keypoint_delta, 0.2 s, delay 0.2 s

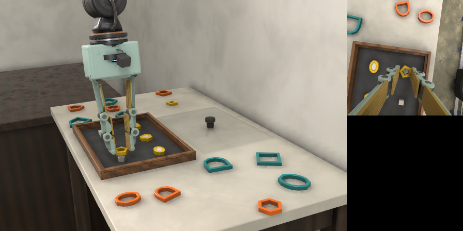R -143 405 984, 5 99 -13, -92 0 -39, 33. Camera 459, -1 33 94, 100 3 0

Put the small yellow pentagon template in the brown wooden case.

R499507501490499496510499504
